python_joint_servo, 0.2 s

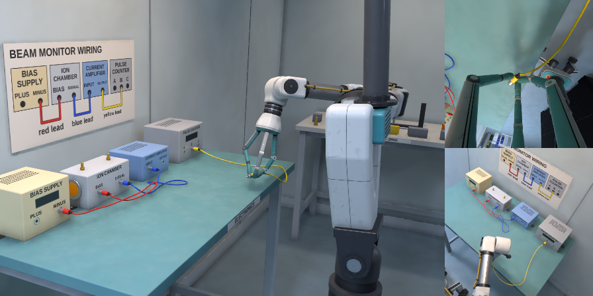R joints 115 99 -104 138 105 -79 -131, 387 -344 51, 9 35 -93, -98 19 -2, 6, tips 0 -20 198, 0 2 198, -6 1 200. Torso joints 280. Base. Camera -110 1046 525, 39 -88 -26, -91 -42 4
arm.servo_j([2.012, 1.733, -1.814, 2.400, 1.825, -1.384, -2.283])
arm.gripper.move(0.006)
arm.move_thumb(0.000, -0.020, 0.198)
arm.move_index(0.000, 0.002, 0.198)
arm.move_middle(-0.006, 0.001, 0.200)
torso.move(0.280)
base.move(0.000, 0.000, 0.000)

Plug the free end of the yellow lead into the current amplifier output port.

arm.servo_j([2.014, 1.732, -1.808, 2.398, 1.834, -1.391, -2.283])
arm.gripper.move(0.023)
arm.move_thumb(0.000, -0.001, 0.192)
arm.move_index(-0.023, -0.013, 0.185)
arm.move_middle(0.023, -0.013, 0.185)
